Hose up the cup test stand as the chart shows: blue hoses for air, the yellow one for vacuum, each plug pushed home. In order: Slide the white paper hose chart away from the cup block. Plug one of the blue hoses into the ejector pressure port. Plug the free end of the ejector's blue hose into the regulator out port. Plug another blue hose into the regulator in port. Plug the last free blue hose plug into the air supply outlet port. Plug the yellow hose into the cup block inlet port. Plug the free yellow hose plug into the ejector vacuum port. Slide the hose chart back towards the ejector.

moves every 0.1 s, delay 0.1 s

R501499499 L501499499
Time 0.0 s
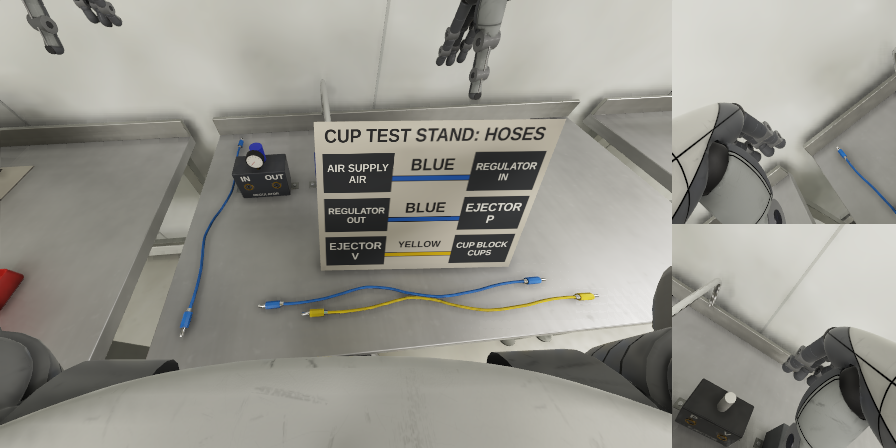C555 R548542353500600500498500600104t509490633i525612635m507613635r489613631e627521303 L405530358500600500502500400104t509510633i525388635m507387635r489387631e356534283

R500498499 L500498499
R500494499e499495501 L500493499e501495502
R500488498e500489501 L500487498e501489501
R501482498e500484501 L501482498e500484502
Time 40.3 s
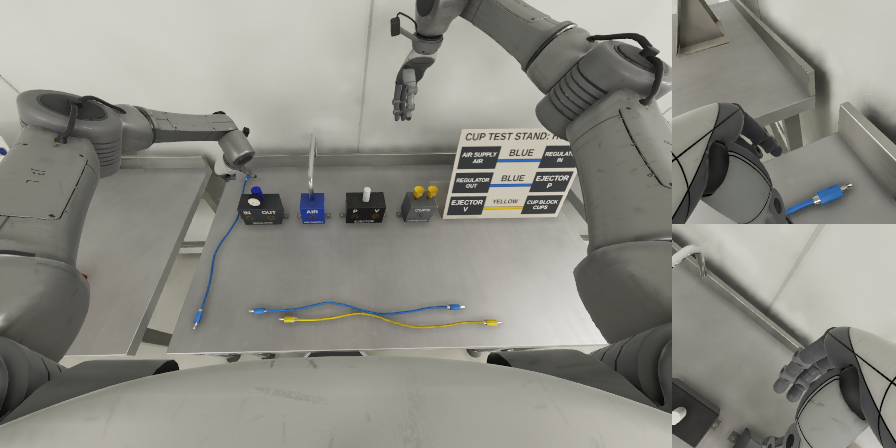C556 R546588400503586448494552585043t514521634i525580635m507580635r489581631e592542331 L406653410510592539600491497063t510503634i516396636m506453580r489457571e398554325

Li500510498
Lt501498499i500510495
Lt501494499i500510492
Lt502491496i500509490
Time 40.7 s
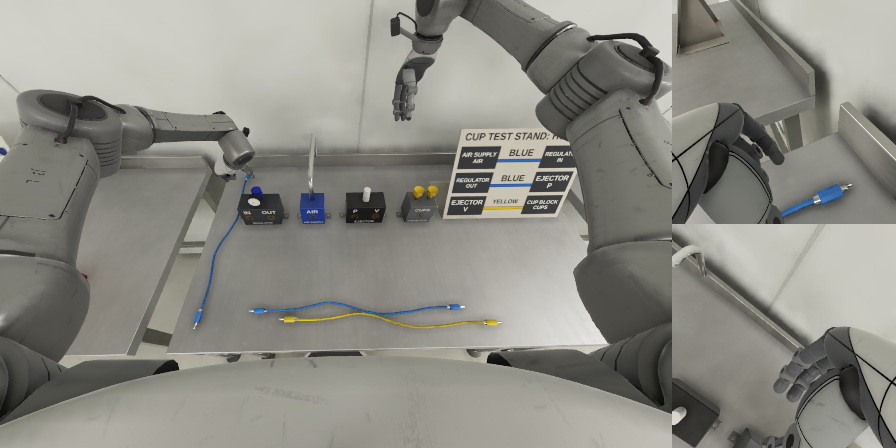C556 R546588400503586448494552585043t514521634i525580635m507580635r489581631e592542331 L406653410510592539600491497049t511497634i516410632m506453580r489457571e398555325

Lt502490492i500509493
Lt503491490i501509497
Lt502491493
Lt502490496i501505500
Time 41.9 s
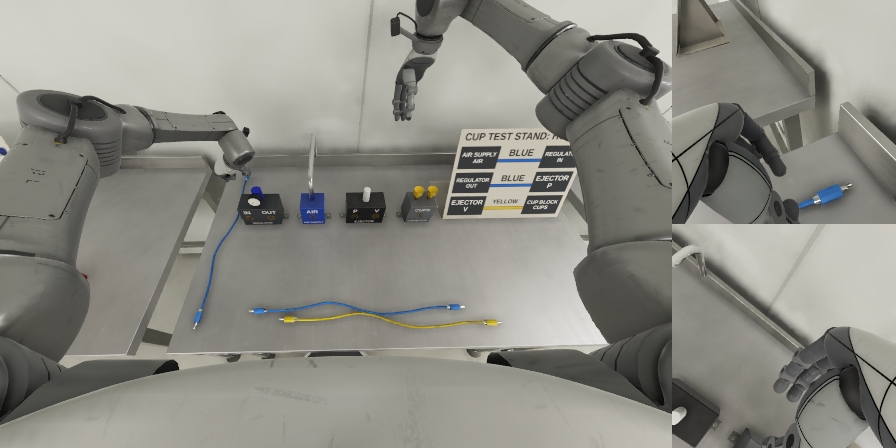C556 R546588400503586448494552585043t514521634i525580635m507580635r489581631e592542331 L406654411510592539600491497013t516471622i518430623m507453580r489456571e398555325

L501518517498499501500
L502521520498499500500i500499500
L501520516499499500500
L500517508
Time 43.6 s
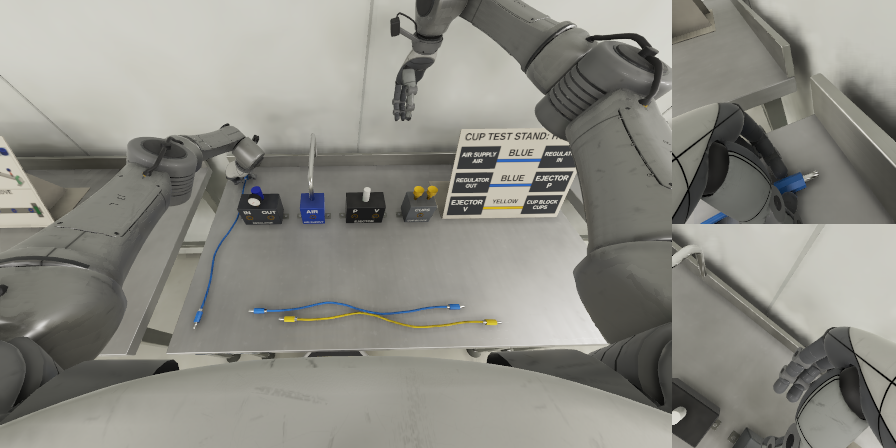C556 R546588400503586448494552585043t514521634i525580635m507580635r489581631e592542332 L406669421508593535600492499005t517464622i519434622m507453581r489457571e417575329

Lt501495500i500503501
Lt501493497i501506498m500500499r500500499
Lt502480491i503518490m500500497r500500497
Lt504469483i506527481m500500496r500500497
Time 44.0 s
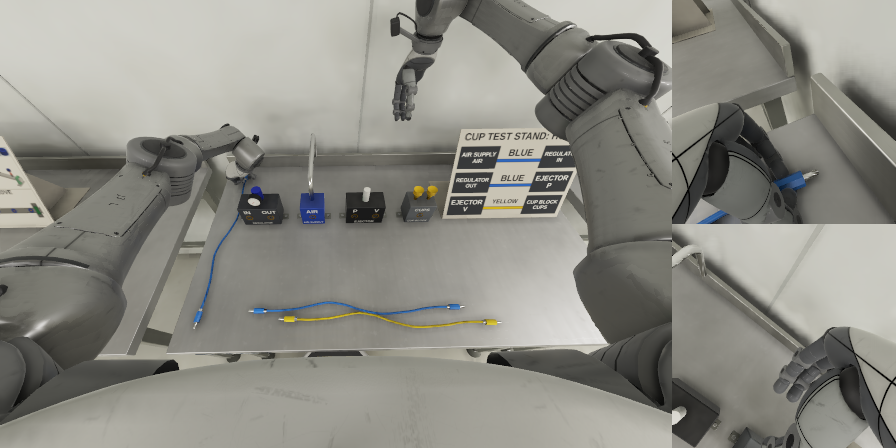C556 R546588400503586449494552585043t514521634i525580635m507580635r489581631e592542332 L406669421508593535600492499001t518461622i520436622m507453580r489457571e417575329

L501492496t504468483i504528481r500500497
L500479493t504469484i503528481m500500497r500500497
L499470491t504469484m500500497r500500497
L500469490t504470484m500500497r500500497
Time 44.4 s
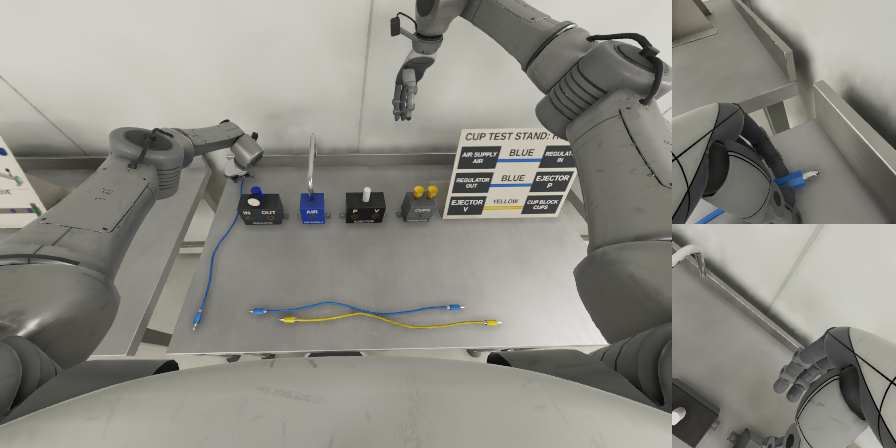C556 R546588400503586448494552585043t514521634i525580635m507580635r489581631e592542331 L406664420508593536600492499000t518460621i520437622m507453575r489457566e413571328

L501466492t504470485m500500497r500499497
L502461495t504470485m500500497r500499497
L503453498t504470485m500500497
L504445499t504470484m500500497r500499498
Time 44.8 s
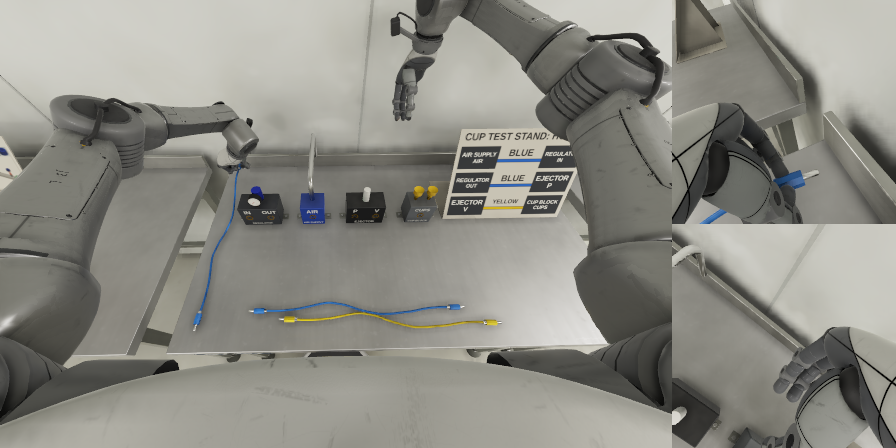C556 R546588400503586448494552585043t514521634i525580635m507580635r489581631e592542331 L407649417508593536600492499000t518460621i520437622m507453571r489456562e405557328

L508442499t504470484m500499497
L514442498t503470484r500498499
L523446495t503470484m500499499
L534453493t503470484
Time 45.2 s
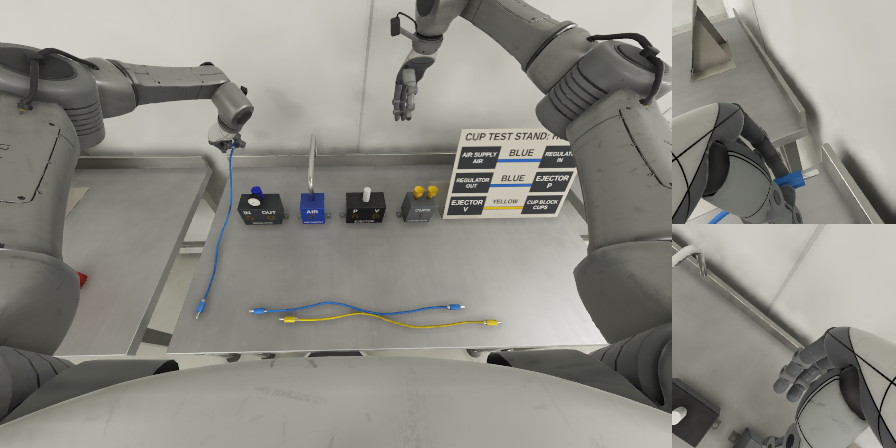C556 R546588400503586448494552585043t514521634i525580635m507580635r489581631e592542331 L411624417508593536600492499000t518459621i520437622m507452568r489454561e401541326

L543461492t503470484
L549468491t503470484i506529480
L552474489t503470484
L552477489t503470484
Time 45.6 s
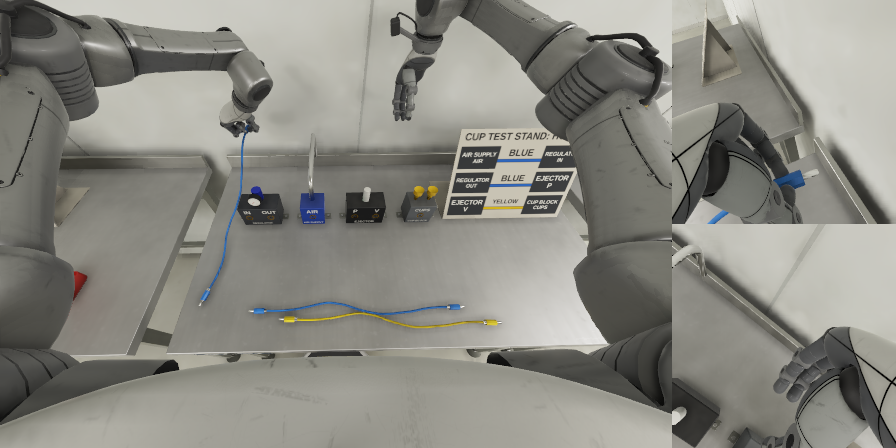C556 R546588400503586448494552585043t514521634i525580635m507580635r489581631e592542331 L430609414508593536600492499000t518460621i519437622m507452568r489454561e406531327

L544480491t503470484
L533484492t503470484
L520490494t503470484
L508496497t502475488i505525484m500499499r500499499
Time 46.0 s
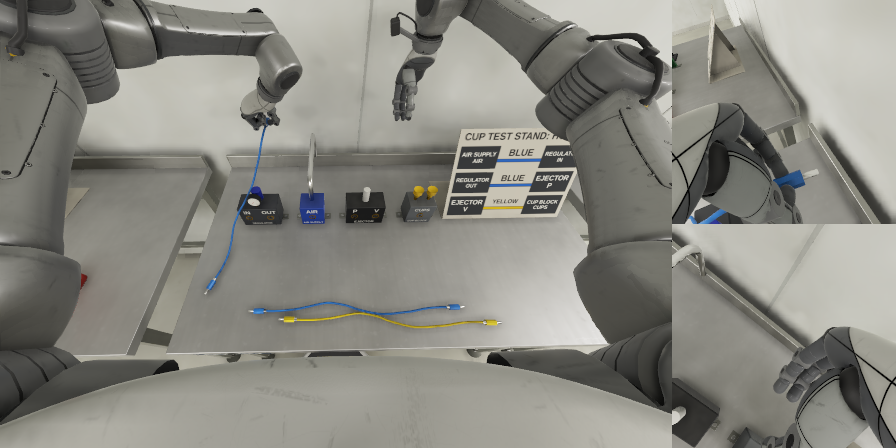C556 R546588400503586448494552585043t514521634i525580635m507580635r489581631e591542331 L447602411508593536600492499000t518460621i519437622m507452568r489454561e415526330

Lt502480492i504521489m500499498r500499498
Lt501485495i503516492m500499498
Lt500487496i502514494m500500499
Lt500487495m500501501
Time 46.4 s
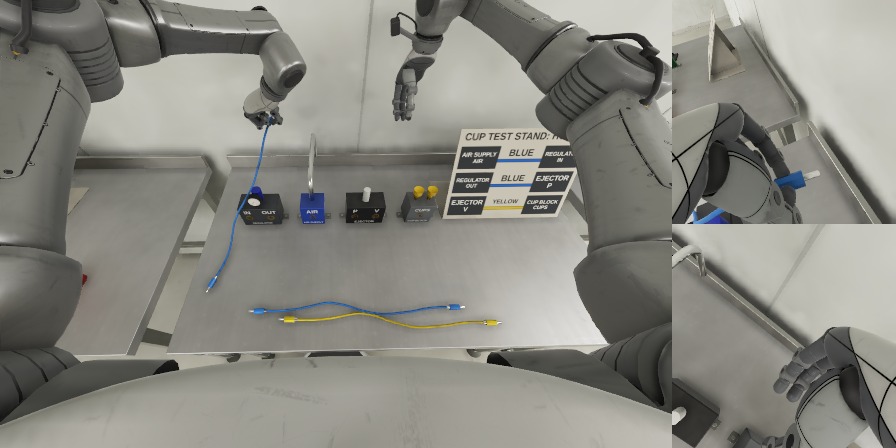C556 R546588400503586448494552585043t514521634i525580635m507580635r489581631e592542331 L448601411508593535600492499000t518460622i522436623m507450566r489453559e417526330

Lt501487495i500514493r500500501
L499498499t501486494i503514492
Lt501486494
Lt501486494
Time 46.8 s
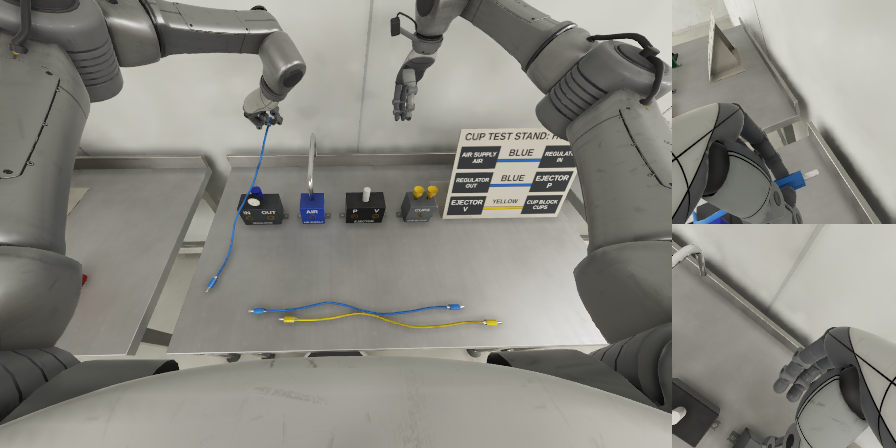C556 R546588400503586448494552585043t514521634i525580635m507580635r489581631e592542331 L448601411508593535600492499000t518461622i519437622m507451567r489453560e416526330

Lt501486495r500501500
Lt501486495
Lt501486495m500500501
Lt501486494 B495495500
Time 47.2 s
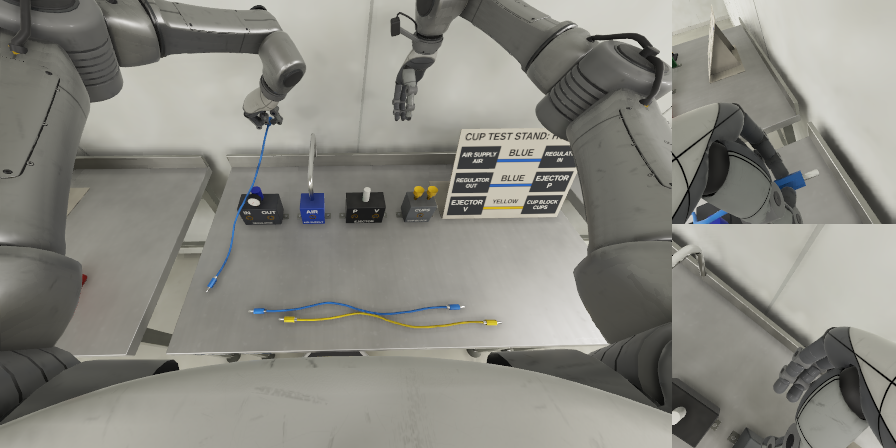C556 R546588400503586448494552585043t514521634i525580635m507580635r489581631e592542331 L448601411508593535600492499001t518461622i519437622m507451567r489453560e416526330

Lt501486494 B487487500
Lt501486495 B478478500
Lt501486495 B471470500
Lt501486495 B465464500
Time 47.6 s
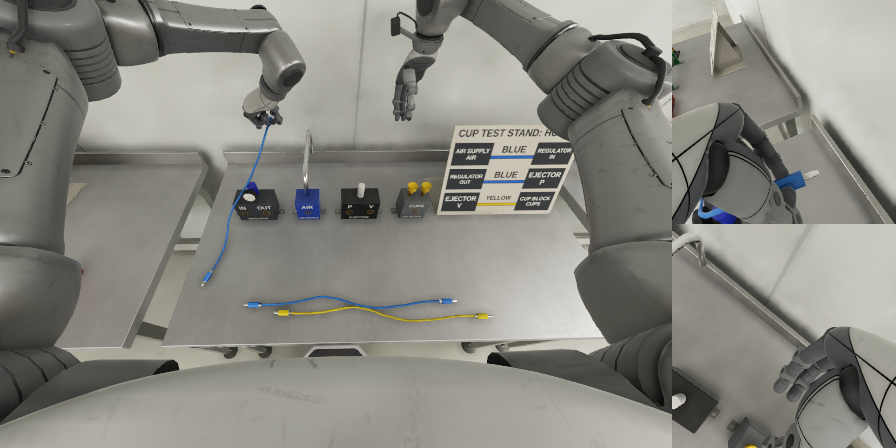C556 R546588399504585448494552585043t514521634i525580635m507580635r489581631e592542331 L449602410509593535600491499001t518461622i519437622m507451568r489454560e416525330

Lt501486494 B460459500
Lt501486494 B457456500
Lt501486495 B456455500
Lt501486495 B456456499
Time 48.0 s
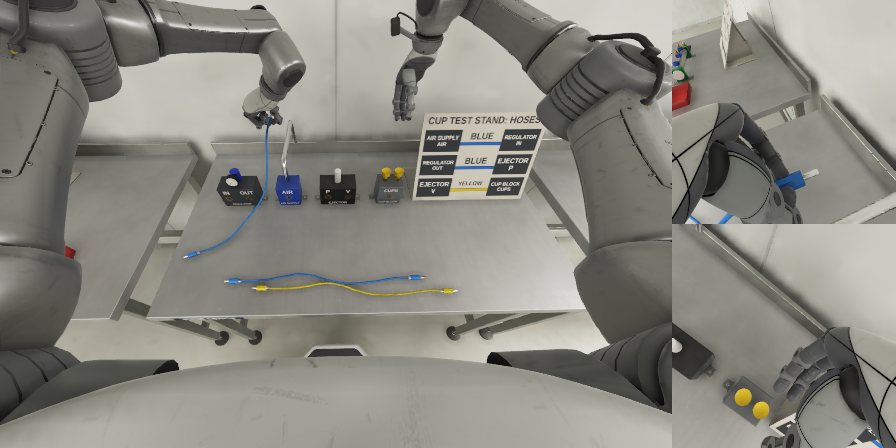C556 R546588400503586448494552585043t514521634i525580635m507580635r489581631e589542333 L448601411508593535600492499001t518461622i519437622m507451568r489454560e414525332

Lt501486495 B458458499
Lt501486494 B462462500
Lt501486494 B468468500
Lt500486495 B476475499
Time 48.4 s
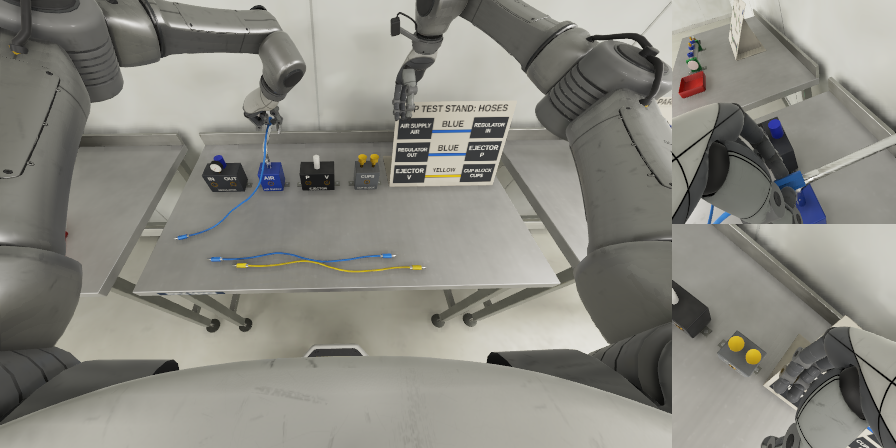C555 R545588400503586449494551586043t514521634i525580635m507580635r489581631e589542334 L448601411508593536600492499001t518461622i519437622m507451568r489454560e414526333

Lt500486495 B484483499
Lt500486495 B492491500
Lt500486495
Lt500486495
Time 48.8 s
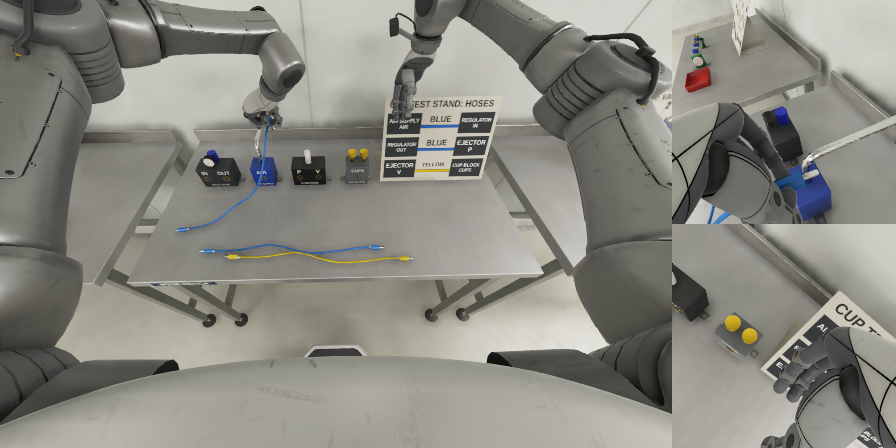C555 R545588401503586449494552586043t514521634i525580635m507580635r489581631e590542332 L447601411508593535600492499001t518461622i519437622m507451568r489454560e415526331

Lt500486494
Lt500486494
Lt500486495
Lt500486495
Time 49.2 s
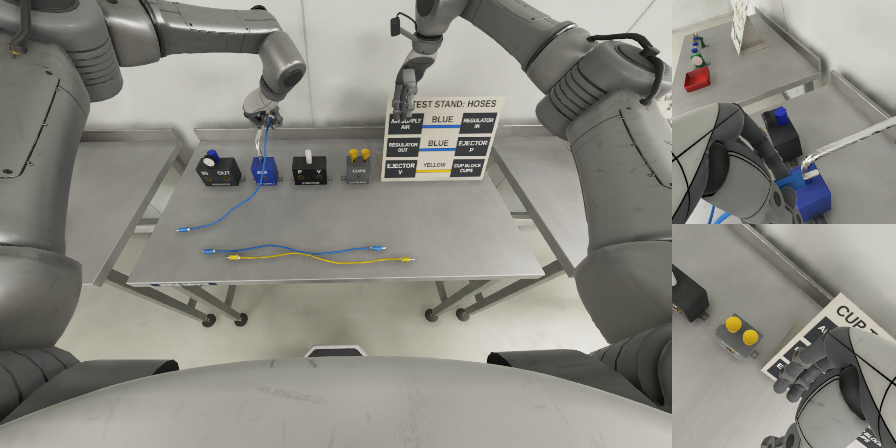C556 R546588400503586448494552585043t514521634i525580635m507580635r489581631e592542331 L448601411508593535600492499001t518461622i519437622m507451568r489454560e417525330

Lt500486495
Lt500486495
Lt500486495
Lt500486494
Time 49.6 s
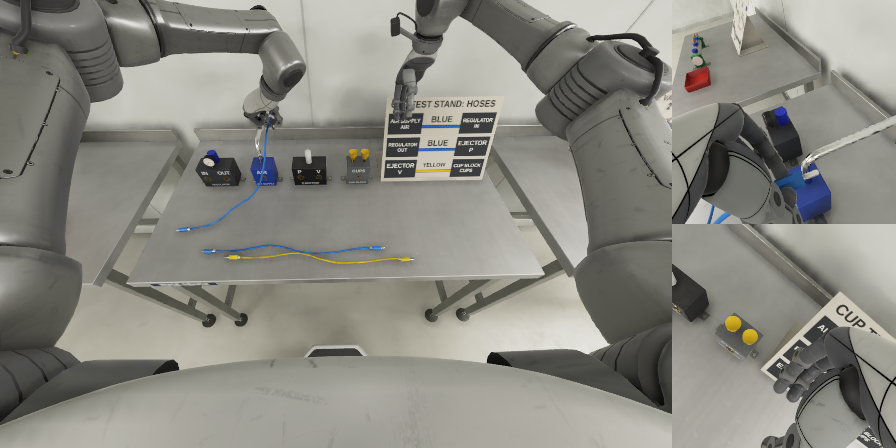C556 R546588400503586448494552585043t514521634i525580635m507580635r489581631e592542331 L448601411508593535600492499001t518461622i519437622m507451568r489454560e417526330

Lt500486494
Lt500486495
Lt500486495
Lt500486495
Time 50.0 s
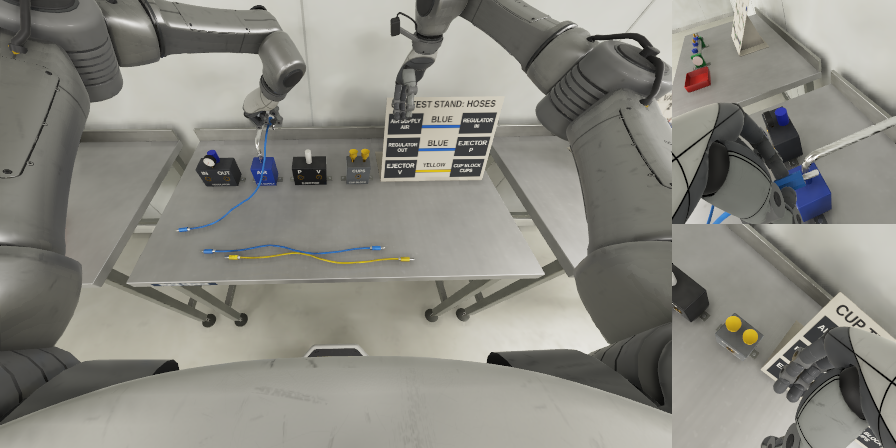C556 R546588400503586449494552585043t514521634i525580635m507580635r489581631e592542331 L448601411508593535600492499001t518461622i519437622m507451568r489454560e416526330

Lt500486495
Lt500486495
L502505495500500499500t500486495
L507515488500500498500t500486494
L512527482500499497500t500486494
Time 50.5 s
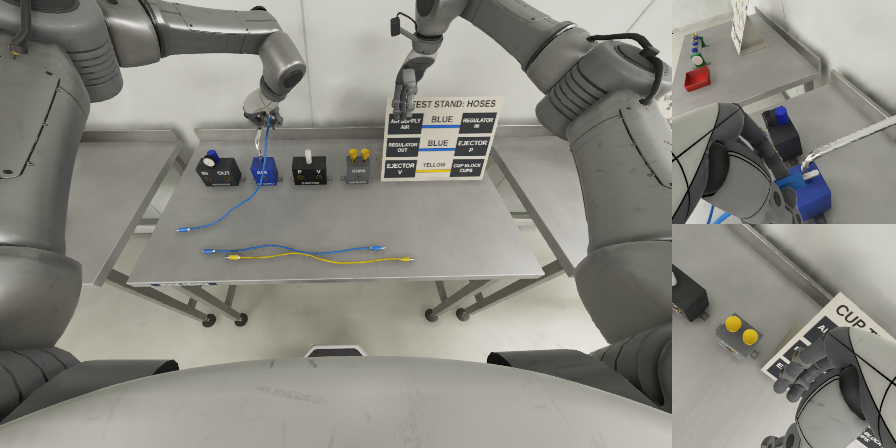C556 R546588400503586448494552585043t514521634i525580635m507580635r489581631e592542331 L449602410509593535600491499001t518461622i519437622m507451568r489454560e416526330

L515536477500499496500t500486495
L517541473500499495500t500486495
L519543472500499495500t500486495
L517544473500499495500t500486495
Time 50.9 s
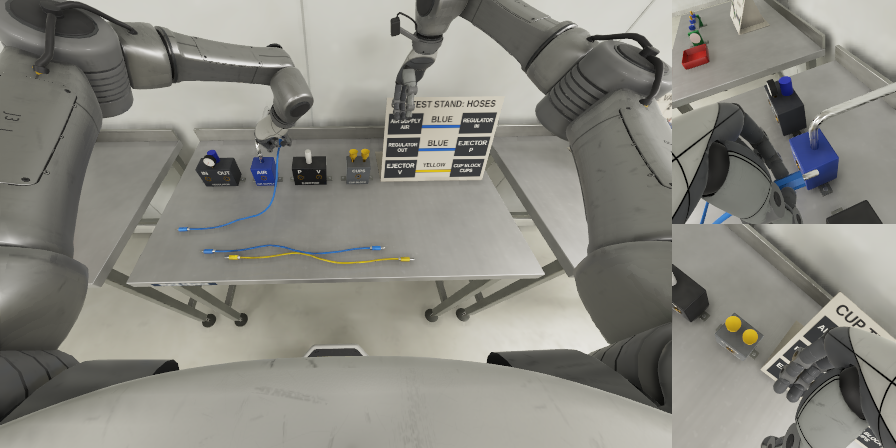C556 R546588400503586448494552585043t514521634i525580635m507580635r489581631e592542331 L455617401514592536599485500001t518461622i519437622m507451568r489454560e415533331

L515546474500499495500t500486495
L512547477500499496500t500484494i503515492
L508548481500500497500t500486494i503514493
L505544490500500497500t500482493i503517491
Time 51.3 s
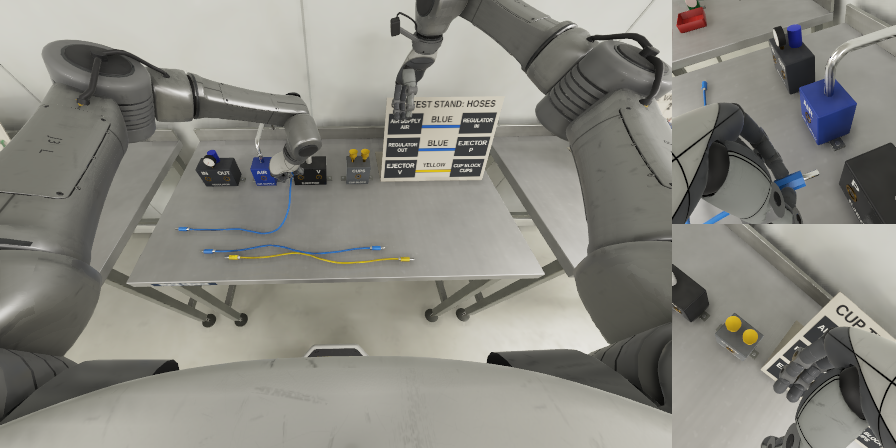C556 R546588400503586448494552585043t514521634i525580635m507580635r489581631e592542331 L463638391519591537598479502001t518461622i519437622m507451568r489454560e417544332

L503537502t501479491i503520488
L501528512t501476489i503522486
L500521516500500499500t502472486i506525483
L500513513t502470484i506527481
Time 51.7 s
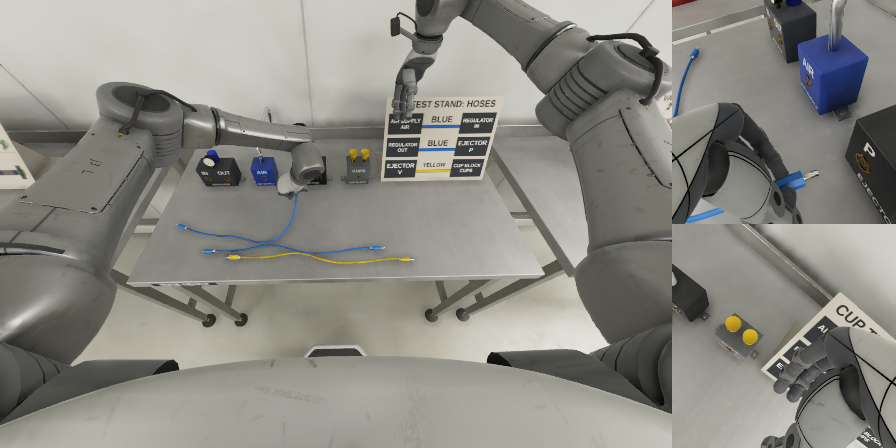C556 R546588400503586449494552585043t514521634i525580635m507580635r489581631e592542331 L464655391521591536597476502000t518461622i519437622m507451568r489454560e421556333

Lt503469483i506528479
L499499500501500500500t503469484
Lt501473488i505525484m500500499
Lt501479491i504521488m500499498r499499499
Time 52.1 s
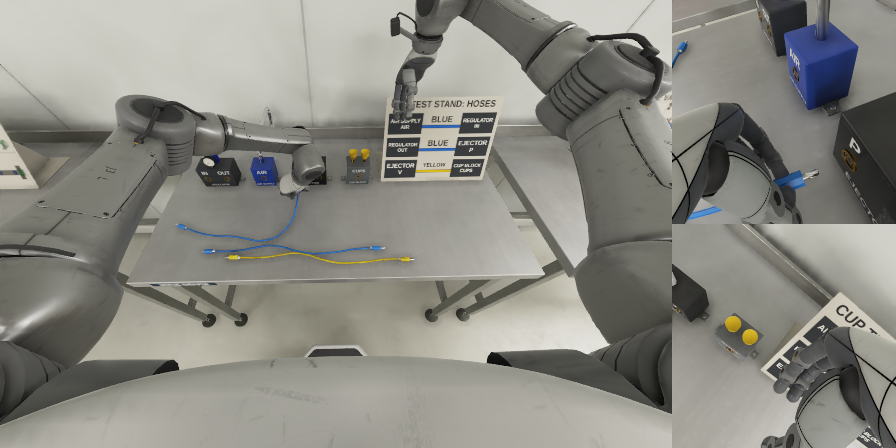C556 R546588400503586448494552585043t514521634i525580635m507580635r489581631e592542331 L465659395522590537597476502000t518460621i519437621m507451568r489454560e423560333

Lt500484494i503516492
Lt499487495i502513493r500499499
L500498500t500486495m500500501
Lt500486495r500500501
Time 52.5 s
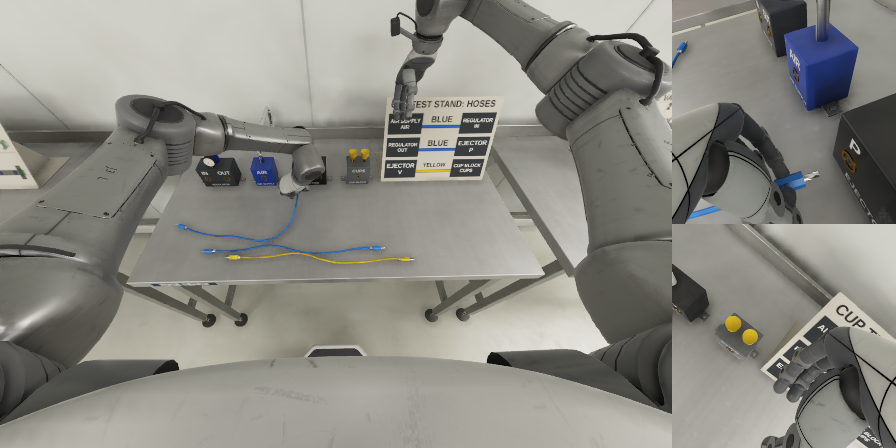C556 R546588400503586448494552585043t514521634i525580635m507580635r489581631e592542331 L464659395522590537597476502001t518461622i520437622m507450566r488453559e423560333

Lt500486495m500501501
Lt500486494
Lt500485494
L499499500t500486494r500501500
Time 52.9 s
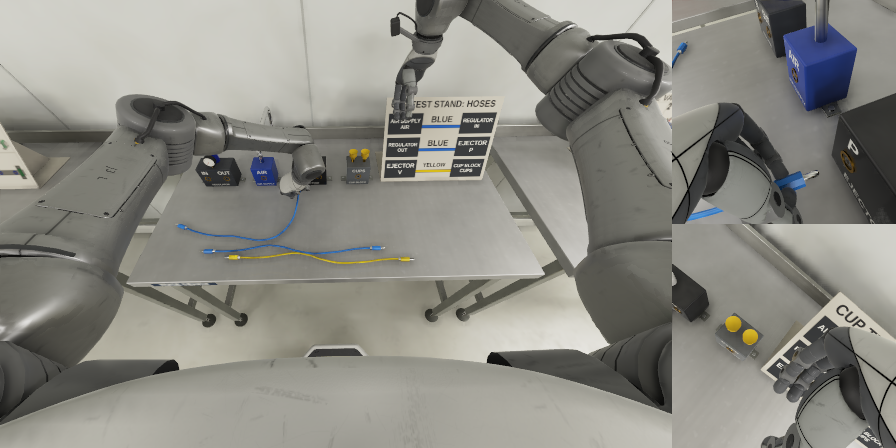C556 R546588400503586448494552585043t514521634i525580635m507580635r489581631e592542331 L465659395522590537597476502001t518461622i519437622m507451567r489453560e423560333

L500500507499499500500t500486495
L500500514498498500500t500486495
L500499515t500486495
L500498512t500482493i503516491
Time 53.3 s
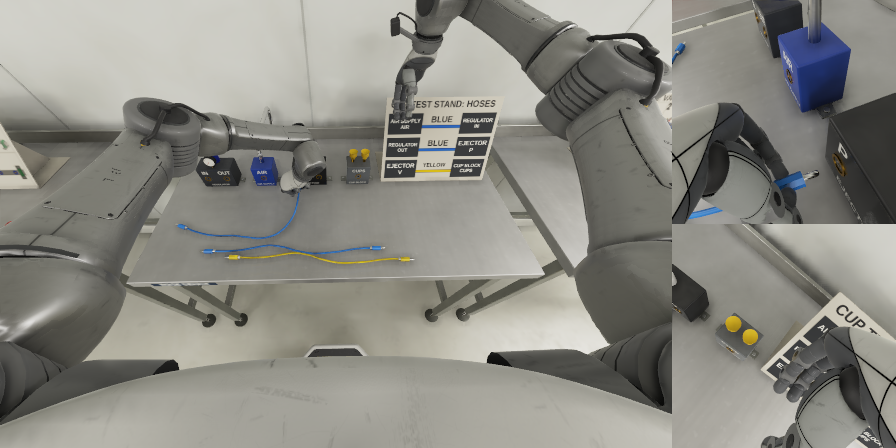C556 R546588400503586449494552585043t514521634i525580635m507580635r489581631e592542331 L465659399521591536597476504001t518461622i519437622m507451567r489454560e426561333

L499498506t500482493
Lt500486494i503513493
Lt500486494
Lt499486495
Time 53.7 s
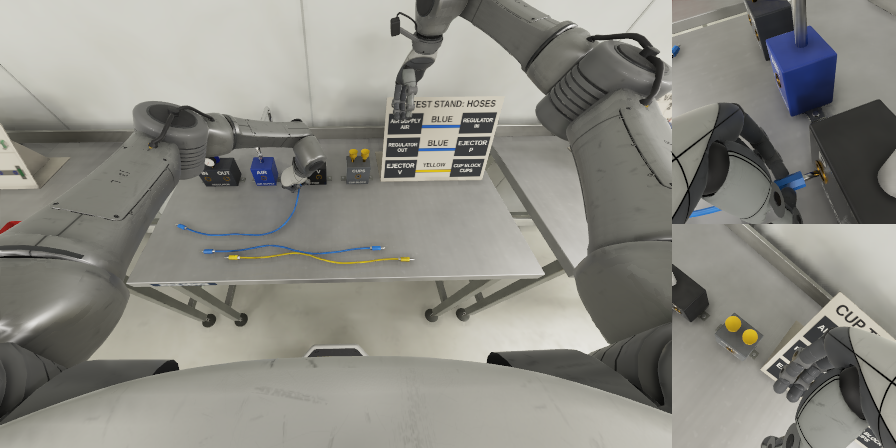C556 R546588400503586448494552585043t514521634i525580635m507580635r489581631e592542331 L465659402521591535597476504001t518461622i520437622m507451567r489454560e427562333

Lt500486495
L500499499500499500500t500486495
L500499500499497500500t500486495
L500499501498495500500t500486495
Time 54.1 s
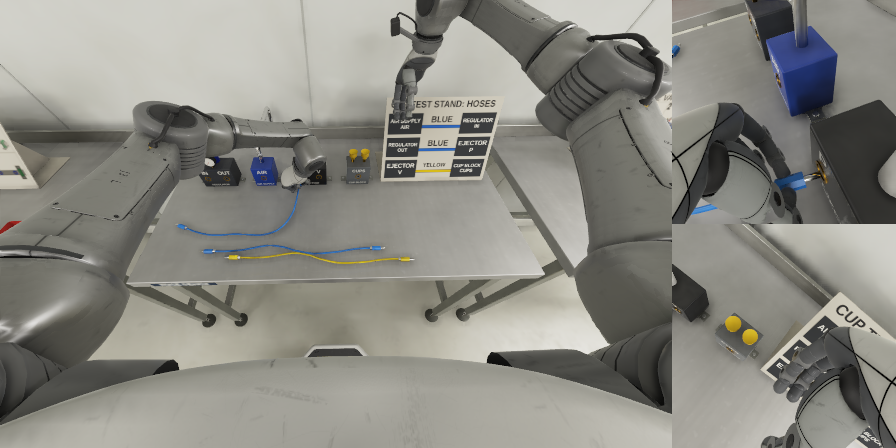C556 R546588400503586448494552585043t514521634i525580635m507580635r489581631e592542331 L465659402521591536597476505001t518461622i521437622m507451567r489454560e428562333

L500499501498496500500t500486494
L500499502499498500500t500486494
L499499502t500486494
L499499503t500482493i501516491
